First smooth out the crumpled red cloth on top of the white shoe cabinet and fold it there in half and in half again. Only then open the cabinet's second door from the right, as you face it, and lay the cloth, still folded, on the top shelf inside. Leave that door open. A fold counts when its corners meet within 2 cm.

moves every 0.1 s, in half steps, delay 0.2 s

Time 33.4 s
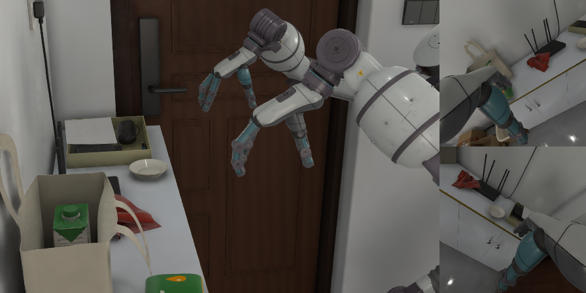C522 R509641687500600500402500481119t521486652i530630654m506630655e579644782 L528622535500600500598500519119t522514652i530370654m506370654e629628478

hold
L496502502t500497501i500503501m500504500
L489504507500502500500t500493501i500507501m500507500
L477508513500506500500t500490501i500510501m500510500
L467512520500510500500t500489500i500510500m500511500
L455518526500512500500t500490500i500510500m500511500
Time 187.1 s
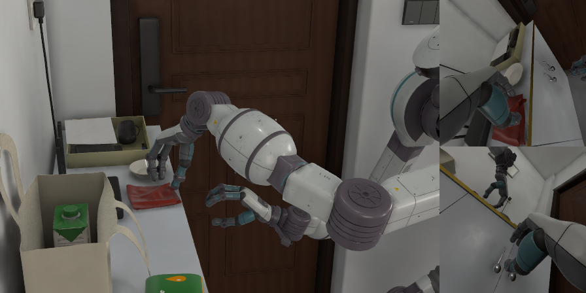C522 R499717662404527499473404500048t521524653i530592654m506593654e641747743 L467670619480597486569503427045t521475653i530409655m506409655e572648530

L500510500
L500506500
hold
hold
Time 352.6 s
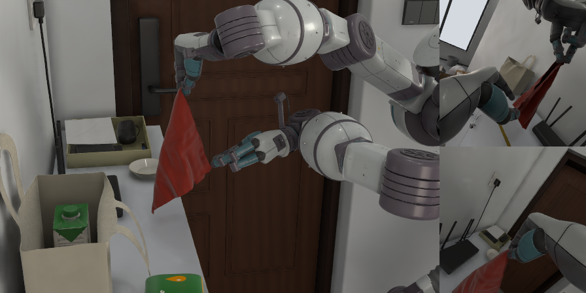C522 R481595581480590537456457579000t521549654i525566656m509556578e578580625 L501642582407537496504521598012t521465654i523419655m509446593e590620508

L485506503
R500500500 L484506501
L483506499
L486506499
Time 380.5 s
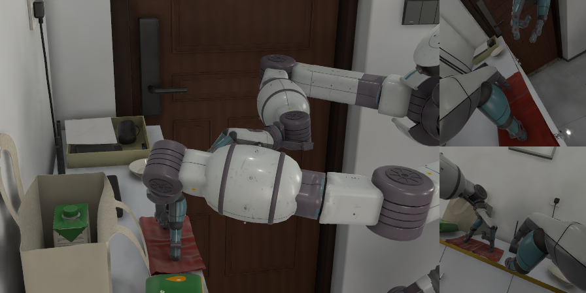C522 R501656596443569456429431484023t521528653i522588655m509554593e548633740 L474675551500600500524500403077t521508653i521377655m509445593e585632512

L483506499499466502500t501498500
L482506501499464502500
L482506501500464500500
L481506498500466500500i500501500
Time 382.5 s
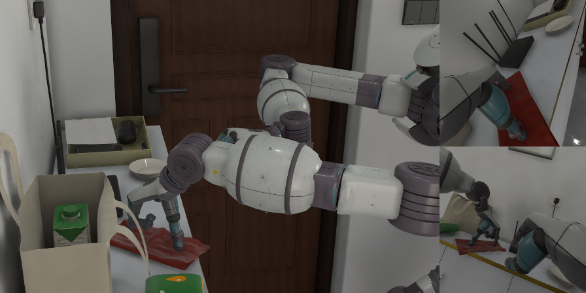C522 R501656596442569456429431484023t521528653i522588655m509554593e548633740 L464675552500600500590500457076t521507653i521377654m509445593e593625503

L497506513499466502500t502498500
L497508513499466502500
L500506513500466500500
L503506512500466500500
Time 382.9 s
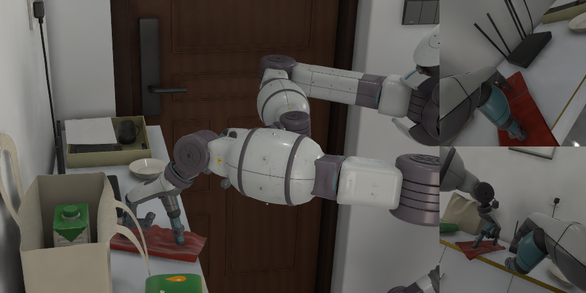C522 R501656596443569456429431484023t521528653i522588655m509554593e548633740 L463675554500600500598500481075t521507653i521377654m509445593e593621504

L503506512498464499500
L506506512498466499500t501500500
L505506509500472500500
L504506505500480500500t501501500
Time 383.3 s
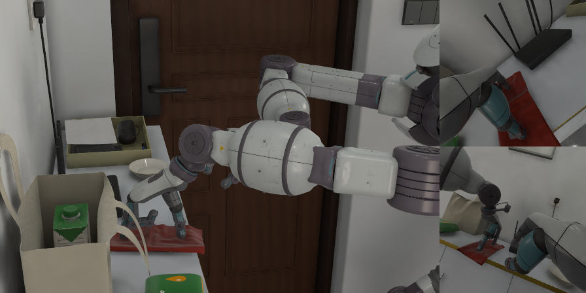C522 R501656596443569456429431484023t521528653i522588655m509554593e549633740 L464675557500600500600500507075t522506653i521376654m509445593e592617506

L500506503
L500506503498496499500
hold
L500506500i500502501
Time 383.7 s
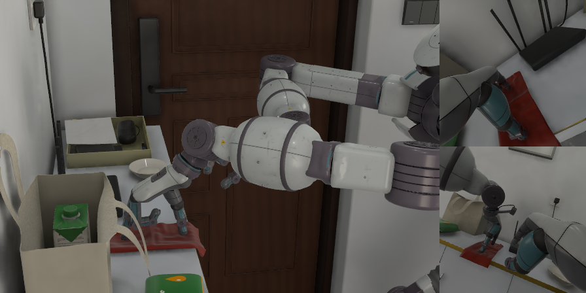C522 R501656596443569456429431484023t521528653i522588655m509554593e548633740 L464675558500600501598500518076t522507653i521376654m509445593e591615507

hold
hold
hold
L502508501
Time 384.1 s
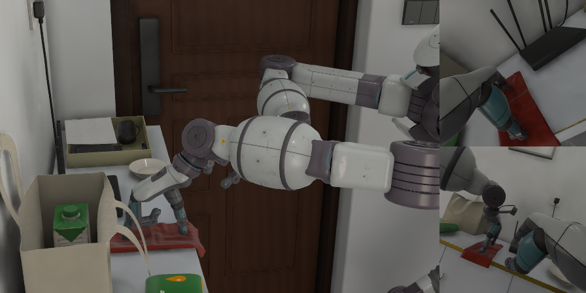C522 R501656596443569456429431484023t521528653i522588655m509554593e548633740 L465675558500600500598500519076t522507653i521377655m509445593e591615508

L505508504t500500501
L506506505
L505506504
hold
Lt500495501i501506502m500500498
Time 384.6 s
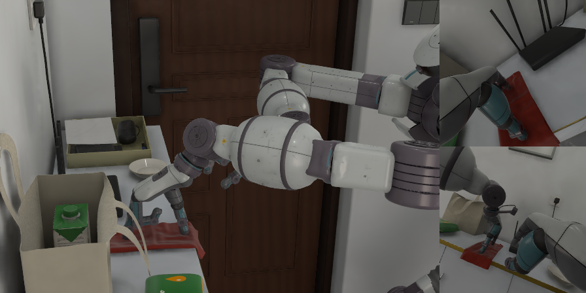C522 R501656596443569456429431484023t521528653i522588655m509554593e548633740 L465675559500600500598500519076t522507654i521377655m509445593e591615507

Lt500490502i501511503m500501496
Lt500486502i501515503
Li500512502m500500496
Li500506501m500500496
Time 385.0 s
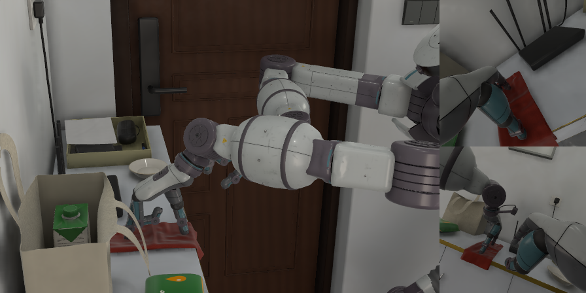C522 R501656596443569456429431484023t521528653i522588655m509554593e548633740 L466675559500600500598500519071t521504654i521380656m509445591e592615507

L500510500t500499500i500499500m500500496
L500504500t500502500i500495499m500500496
L502496501t500504499i500494499m500500496
R500502500499500502500 L503482500500500500500t500505499i500493499m500500496
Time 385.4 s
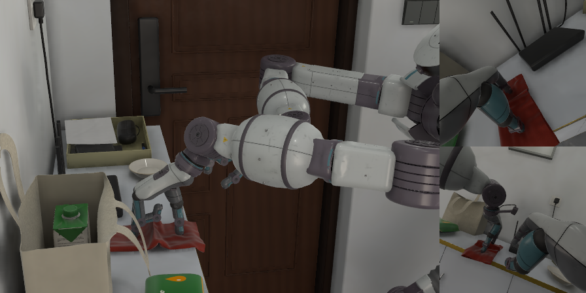C522 R501656596443569456429431484023t521528653i522588655m509554593e548633740 L465674559500600500598500519055t521495656i522392658m509446586e592615507

R500502500 L508468499501500506500m500500497
R503506500498498503500 L524460498501502511500t500509498i500489497m500500511
R504510498498498506500 L541462496502502517500t500505499i500493498e549488457
R505516496495500509500 L556468493504502524500t500500499i500499499e569492440
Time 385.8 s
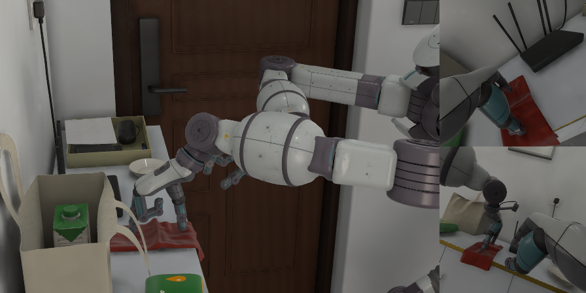C522 R501657596442568456430430484023t521528653i522588655m509554593e548634741 L466671559498600500598502519064t521499655i522385657m509446581e593613506

R505518494494500511500 L567474491507502531500t500493499i500506499
R505520494494498511500 L574480489507504533500t500490500i500510500
R504522495496498512500 L576482490507504533500t500490500i500510500
R504522495495500514500 L575486492506504535500t500490500i500510500e592534437
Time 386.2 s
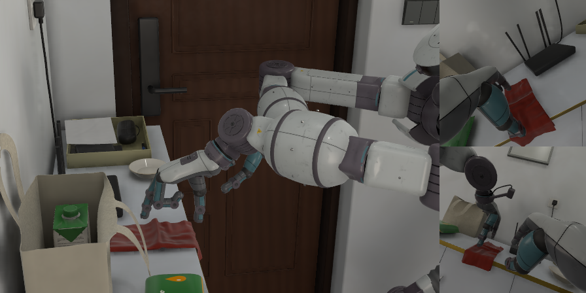C522 R502659595439564453434427486023t521528653i522588655m509554593e548638741 L475664558484599502597516518069t521502654i522381655m509446593e607613494

R502524494493500512500 L570494491506506535500t500490500i500510500
R501524493495498514500e499530494 L560502488506506535500t500491500i500510500
R500524490495496514500e500530490 L548512484506506535500t500491500i500510500
R500526487495496514500e500536487 L538524484504508534500t500491500i500511500
